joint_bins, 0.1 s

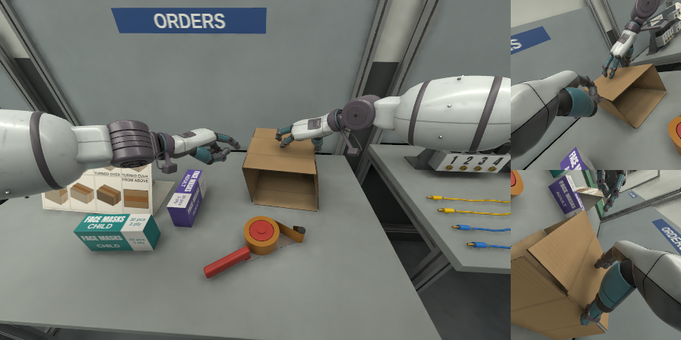R joints -45 130 66 98 102 -21 -52, 870 -161 191, 60 1 -80, 13 98 11, 115, tips 21 -12 152, 30 117 157, 6 130 154. L joints 131 61 -109 120 44 -25 56, 737 113 204, 29 -32 -90, -74 52 -42, 0, tips 44 -96 117, 40 -136 149, 7 -50 80. Torso joints 384. Base. Head 0 38. Camera 238 0 567, 79 0 -62, 0 -100 0

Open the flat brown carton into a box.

128 126 129 128 130 127 125 251 128 128 128 128 129 127 128 128 128 128 128 128 128 128 128 128 0 128 128 128 128 128 128 128 128 128 128 128 128 128 128 128
